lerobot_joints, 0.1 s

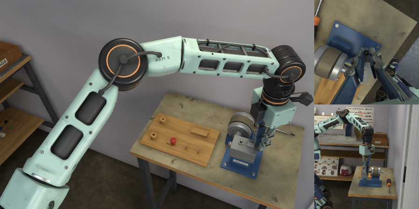R joints 24 61 -59 67 50 76 -14, 408 -497 116, 0 -2 -100, -90 -43 1, 13. Torso joints 330. Base. Camera -95 -310 773, 69 15 -71, 14 -99 -8
{"j1.pos": 24.1, "j2.pos": 60.8, "j3.pos": -59.0, "j4.pos": 67.5, "j5.pos": 50.1, "j6.pos": 75.8, "j7.pos": -14.0, "grip.pos": 9, "t1.pos": 329.6, "forward.pos": 0.0, "left.pos": 0.0, "turn_left.pos": 0.0}

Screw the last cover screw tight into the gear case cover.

{"j1.pos": 24.3, "j2.pos": 60.2, "j3.pos": -58.1, "j4.pos": 67.6, "j5.pos": 49.2, "j6.pos": 75.3, "j7.pos": -18.7, "grip.pos": 0, "t1.pos": 329.3, "forward.pos": 0.0, "left.pos": 0.2, "turn_left.pos": 0.0}
